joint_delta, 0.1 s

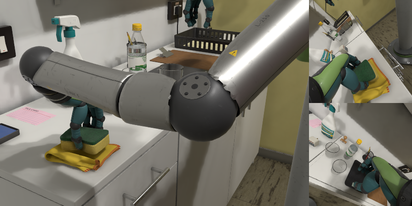R joints 85 58 -83 141 53 -94 89, 419 -188 230, -1 0 -100, 99 -16 -1, 39, tips 15 20 124, 21 73 126, 4 74 125, -12 75 121, -27 76 109. L joints 38 47 -36 77 93 -85 -81, 519 313 41, 0 0 -100, 6 100 0, 46, tips 16 -12 124, 21 -73 125, 4 -73 126, -13 -69 122, -27 -69 109. Camera 102 898 424, 36 -85 -39, -92 -40 1

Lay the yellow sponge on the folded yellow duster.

Rt500500500m500500500r500500500 L493493498487494508487485t499493499i500502500m500502500r500503499l500500500
